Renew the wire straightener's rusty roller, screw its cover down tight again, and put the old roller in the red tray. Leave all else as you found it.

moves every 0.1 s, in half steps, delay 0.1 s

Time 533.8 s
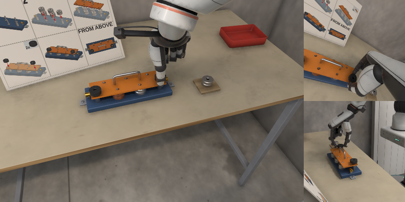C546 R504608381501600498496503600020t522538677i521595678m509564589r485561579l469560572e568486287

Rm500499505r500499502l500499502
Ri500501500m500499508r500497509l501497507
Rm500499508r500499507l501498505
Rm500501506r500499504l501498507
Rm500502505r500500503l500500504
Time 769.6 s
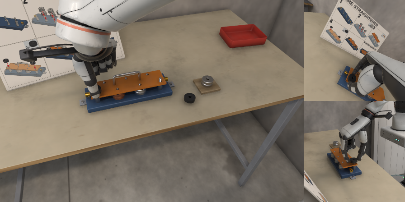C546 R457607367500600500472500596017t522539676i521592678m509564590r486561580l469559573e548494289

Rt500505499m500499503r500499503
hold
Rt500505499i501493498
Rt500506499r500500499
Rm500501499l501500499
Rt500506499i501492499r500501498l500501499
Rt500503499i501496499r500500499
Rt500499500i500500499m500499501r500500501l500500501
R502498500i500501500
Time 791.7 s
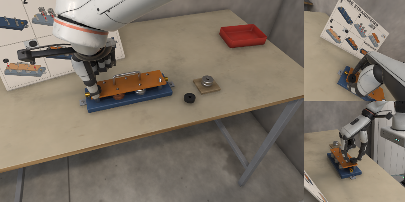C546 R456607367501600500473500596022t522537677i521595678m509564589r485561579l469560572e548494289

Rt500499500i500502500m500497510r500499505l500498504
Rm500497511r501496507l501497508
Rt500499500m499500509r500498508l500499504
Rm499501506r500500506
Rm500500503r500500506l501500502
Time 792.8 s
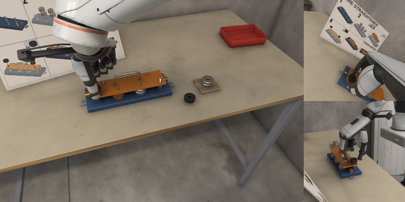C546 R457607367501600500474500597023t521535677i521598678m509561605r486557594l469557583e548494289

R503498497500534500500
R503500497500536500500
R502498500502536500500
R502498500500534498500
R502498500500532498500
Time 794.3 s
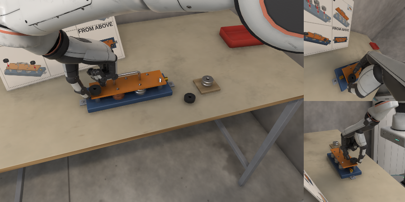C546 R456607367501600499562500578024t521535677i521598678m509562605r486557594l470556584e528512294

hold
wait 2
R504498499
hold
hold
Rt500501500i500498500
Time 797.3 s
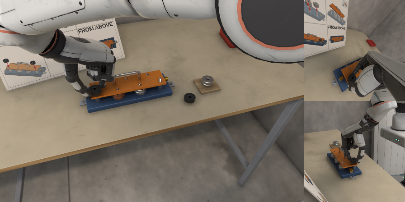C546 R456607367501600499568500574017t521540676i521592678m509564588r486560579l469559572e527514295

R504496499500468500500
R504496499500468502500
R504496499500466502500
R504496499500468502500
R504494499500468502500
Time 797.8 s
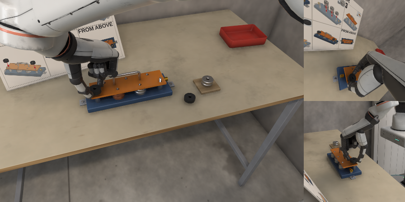C546 R457607367501600499540500592017t523539676i521592678m509564588r486560579l469559572e533506292

R503494497500468502500t498509498r500501500
R501496498500466500500
R502496500502466500500
R504494499500466502500
R504494499500466502500
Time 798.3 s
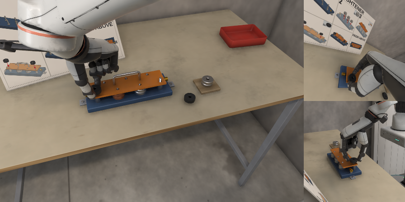C546 R457607367502600500509500600017t522540676i521592678m509564588r486561580l469559572e540500290

R504496499500466502500
R502496500500466502500
R502496500500466502500
R504494499500470502500
R504494499500484502500
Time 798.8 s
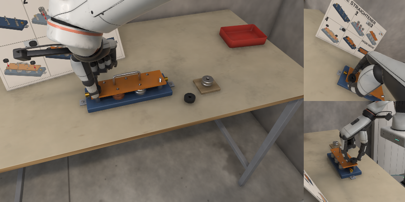C546 R457607367502600501477500597017t522540676i521592678m509564588r486561580l469559572e547495289

hold
R502496500500500500500
hold
hold
R502498500
R502496500
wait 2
R504494499
hold
R502498500
hold
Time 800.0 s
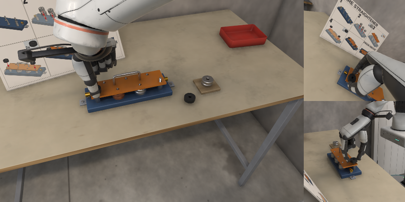C546 R457607367501600501473500596017t522540676i521592678m509564588r486561580l469559572e548494289

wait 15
Rt500505499i501495499
Rt500501500i500499500
Rt500499500i500501500
Rt500498500i500502500
Rt500498500i500502500
Rt500498500i500503500
Rt500498500
Ri500503500m500500503r500498506l500500503
Rm500497510r500498505l500499505
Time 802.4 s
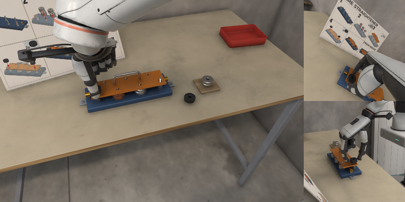C546 R457607367501600501473500596023t522536676i521596678m509564589r486561580l469559573e548494289

Rm500498512r500496506l501497508
Rm500500507r500499507l501498505
Rm500500503r500499506l500500504
Rm500500503r500501505l500500502
Rm500500503r500500503l500500502
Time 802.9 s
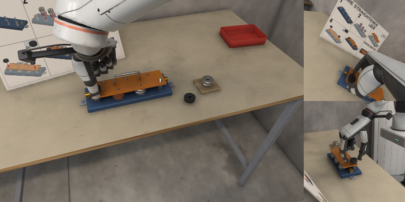C546 R457607367501600501473500596024t522536676i521599678m509562599r486557590l469557581e548494289

Rm500500503r500500502
R502498500500506500500m500500503l501499502
R502498500500520500500m500500503r500500501
R501498498500532500500
R501498498500534500500
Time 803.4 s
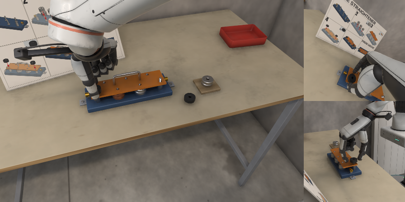C546 R457607367501600500482500598023t522535676i521599678m509561605r486557594l470556584e547495289

R502498500500534500500
R502498500500534500500
R501500498500534498500
R501498498501534498500
R502500500501534498500
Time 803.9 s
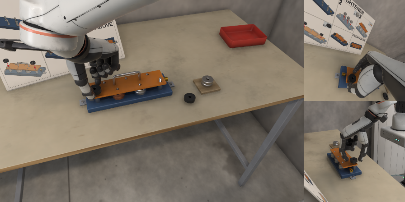C546 R456607367501600500515500599023t522535676i521599678m509561605r486557594l470556584e540499290

R502500500500532500500
R502498500500532500500
R503498497500532498500
R501500498500532498500
R502500500500532500500
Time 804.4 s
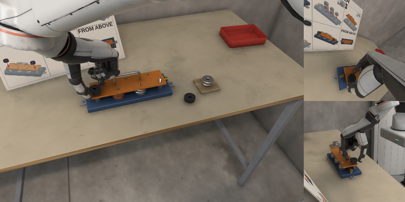C546 R456607367501600500545500589023t522535676i521599678m509561605r486557594l470556584e533506292

R502498501500532500500
R502498500500532498500
R502498500498530499500
R502500500498518500500
R504498501500506500500
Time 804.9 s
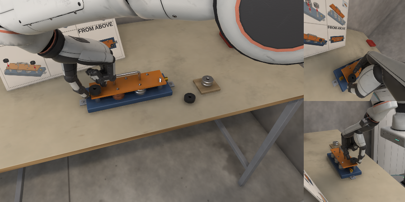C546 R456607367501600499569500573023t522535676i521599678m509561605r486557594l470556584e526515295

hold
hold
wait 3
Rt500504500i500494500
hold
Rt500504500i500494500
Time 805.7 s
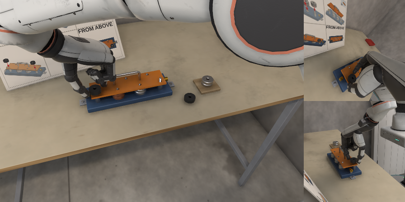C546 R456607367501600499570500572020t522537676i522596678m509561605r486557594l470556584e526516296

Rt499499500i500494500
Ri500494500
Rt500503499i500496498r500500499
Rt501508499i501493498m500500497r500500497l500500498
Rt500511498i501490497m500499495r500500496l501500496
Rm500500495r500500496l501501496
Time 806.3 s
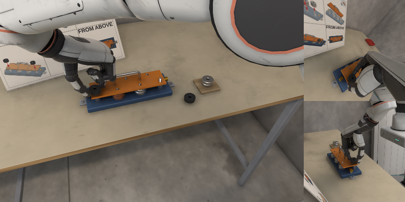C546 R456607368501600499570500572016t522539676i522591678m509562604r486557592l470556583e526516296

Rt500510498i501489497m500500495r500500496l501501496
Rt501510498m500500495r500500496l501501497
Rm500500496r500501496l500501497
Rm500500496r499501496l500501497
Rm500500496r499501496l500501497
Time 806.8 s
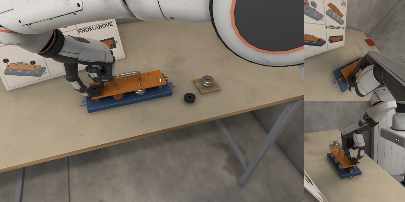C546 R456607368501600499570500572016t521539676i521591678m509562596r487557586l470557577e526516296

hold
Rm500501496r500501497l500501497
hold
Rm500502498r500502498
hold
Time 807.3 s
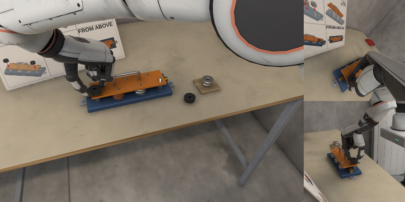C546 R456607368501600499570500572017t521540676i521591678m510563590r486559580l469559573e526516296

hold
R504498499500494500500m500500499r499502499
R504498499500482500500
R503498497500472500500
R501498498500468500500
R502496500500468502500
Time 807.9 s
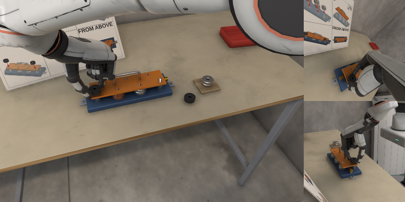C546 R456607367502600499560500580016t523540677i521591678m510564589r485561580l469559572e528512294

R502496500500468502500
R502496500500468500500
R504496499502466500500
R504496499502466501500
R504496499500468502500
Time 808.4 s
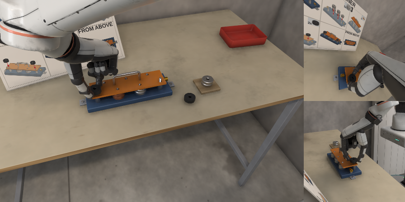C546 R456607367502600500530500596016t523540677i521591678m510564589r485561580l469559572e535504291

R502496500500468502500t498510498
R502496500500466502500
R504496499500466502500
R504496499500466502500
R504496499500468500500
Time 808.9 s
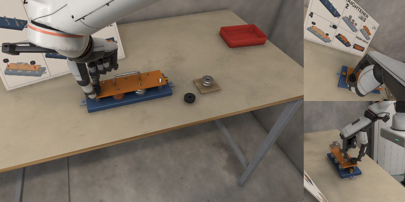C546 R456607367502600500498500600016t522540677i521591678m510564589r485561580l469559572e542498290

R504496499500466500500
R504496499500468502500
R504496499500480502500
R504496499500492502500
hold
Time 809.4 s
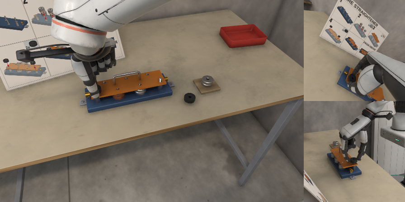C546 R457607367502600501473500596016t522540677i521591678m510564589r485561580l469559572e548495289

hold
R502498500500500500500
hold
R502496500
hold
R504494499
hold
R502498500
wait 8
Rt500510497
hold
hold
hold
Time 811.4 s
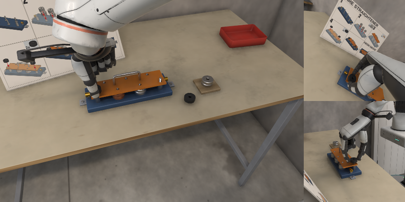C546 R456607367502600501473500596016t522540676i521591678m510564589r485561580l469559572e548494289

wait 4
Rt500506499i501494499
Rt500501500i500499500
Rt500499500i500501500
Rt500499500i500501500
Rt500498500i500502500
Rt500498500i500502500
Rt500496500i500503500
Rt500498500i500504500m500500503r500499502l500499502
Rm500498509r500500505l500499505
Rm499498512r500498505l500498504
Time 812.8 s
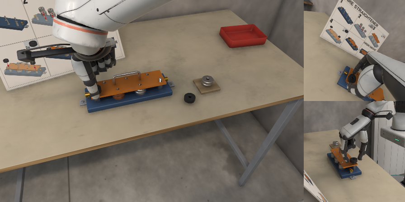C546 R456607367502600501472500596024t522535677i521597678m510563591r485560581l469559574e548494289

Rt499500500m499497507r500497509l501498507
Rm500499505r500498507l501499505
Rm500500503r500501505l500501504
Rm500502505r500500503l501500502
Rm500501503l501500502
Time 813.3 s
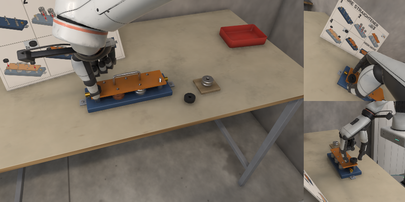C546 R456607367502600501472500596024t521534677i521598679m509560602r486559591l469557582e548494289

Rm500501503
R502498500500506500500r500499501l500499501
R502498500500520500500
R501498498500530500500l501499501
R503498497500534500500
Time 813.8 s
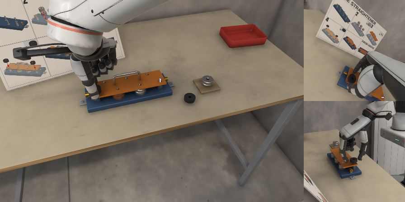C546 R456607367501600500482500598024t521534677i521598679m509561605r486557593l469556584e547495289

R504500499500534500500
R502498500500534500500
R501500498500534498500
R502498500501532498500
R502500500501532498500
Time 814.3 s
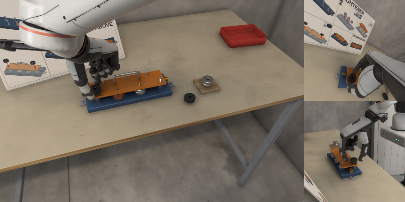C546 R456607367501600500514500599024t521534677i521598679m509562605r486557594l470555584e540499290

R502498500500534500500
R502498500500534500500
R504498499500532498500
R501500498500532498500
R502498500500530500500
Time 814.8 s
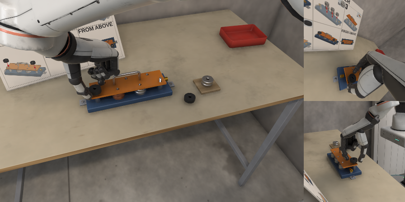C546 R456607367501600500545500589024t521534677i521598679m509562605r486557594l470555584e533506292

R502498500500530500500
R504498499500532498500
R502500500500530498500
R502500500500522500500
hold
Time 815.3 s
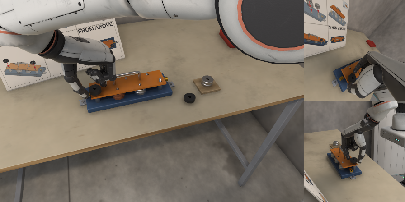C546 R456607367501600500567499575024t521534677i521598679m509562605r486557594l470555584e527514295

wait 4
R504498499
hold
hold
R502496500t500501500i500497499
Rt500505500i500493499
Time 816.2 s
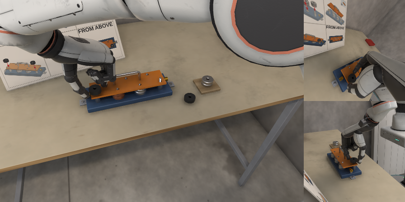C546 R456607367501600499570499572024t521534677i521598679m509562605r486557594l470555584e526515296

Ri500494500
Rt500504500
Rt500504500i500501500
Rt500502499i500497499
Rt501505498i501493498m500500497r500501498l500500498
Rt501508498i501490498m500499495r500500496l501500496
Ri501490498r500500496
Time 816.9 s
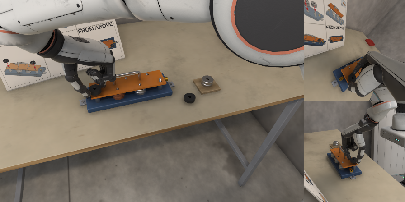C546 R456607367501600499569499572017t521539676i522593678m509562606r486557594l470555584e526516296

Rm500500495r500500496l501501496
Rm500500495r500500496l501501496
Rt501509498r500501496
Rm500500496r500501496l500501497
Rm500500496r500501496l500501497
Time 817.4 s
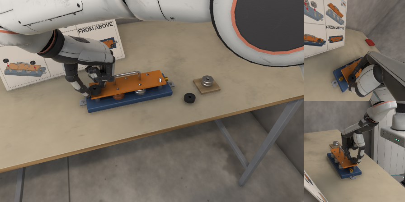C546 R456607367501600499569499572015t521540676i522591678m510561597r486557586l470557578e526515296

hold
Rm500501496r500501497l500501497
hold
Rm500501497r499502498l500501498
R502498500500490500500m499502498r499502498l500501499
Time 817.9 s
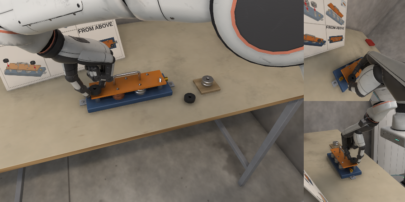C546 R456607367501600499569499572016t521540676i522591678m510562591r486558581l469558573e526515296

R502498500500478500500
R504498499500470500500
R504496499500468500500
R504496499500468500500
R502498500500468502500
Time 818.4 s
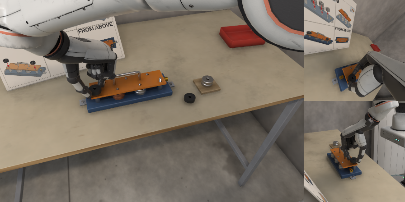C546 R456607367502600499554499584017t522540676i522591678m509564589r486560580l469559572e530510293

R502496500500466502500
R503496497500468502500
R503496497500466502500
R502496500500466502500
R502496500500468500500t498508498r500501499
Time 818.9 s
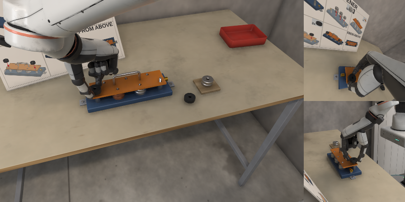C546 R456607367502600500528500596017t522540676i522591678m509564589r486560580l469559572e537502291

R501496498500468500500
R503496497500466502500
R504496499500466502500
R504496499500466502500
R504496499499466502500
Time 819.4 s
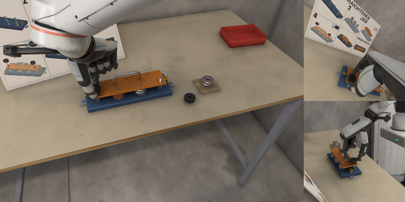C546 R456607367502600501493499600017t521540676i522591678m509564589r486561579l469559572e544497289

R504496499499470502500
R502496500500484502500
hold
hold
R502498500500500500500
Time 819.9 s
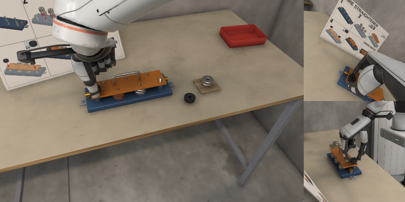C546 R457607367501600501473499596017t521540676i522591678m509564589r486561579l469559572e548494289

hold
R502496500
R502494500
hold
R502494500
R502498500
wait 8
Rt501509498
hold
hold
hold
hold
hold
hold
hold
Rt500504499i500496499
Rt501500500i500499500
Rt500499500i500501500
Rt500499500i500502500
Rt500498500i500502500
Rt500497500i500503500
Rt500497500
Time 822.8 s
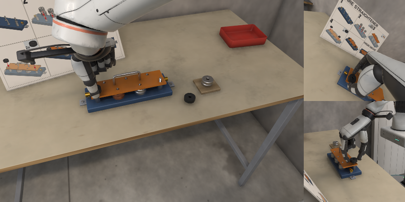C546 R456607367502600501472499596020t521537676i521593678m509564589r486561579l469559572e548494289

Rt500499500i500503500m500500503r500498503l500499502
Rm500498509r500497509l501497508
Ri500502500m500496509r500499507l501498505
Rm500500507r500499504l501497505
Rm500501506r500500503l501498504
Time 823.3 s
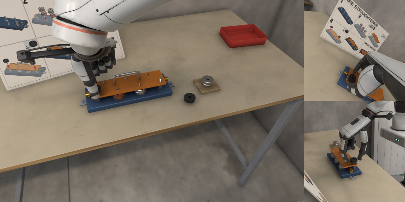C546 R456607367502600501472499596023t521535676i522598678m509561598r486558587l469557578e548494289

Rm500502505l501498504
Rm500500503r500500503
Rm500500503r500500503l500500502
Rt500498501i500501500r500500503l500501502
R503496497500502500500m500500502r500500503
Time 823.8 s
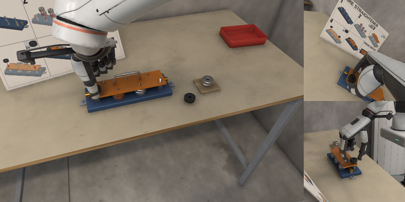C546 R456607367502600501472499596024t521535676i522599678m509562604r486558592l470554583e548494289

R503496497500508500500t500499500r500499502
R502498500500512502500m500500501
R500500500500516500500
R502500500500522500500
R501498498500526500500
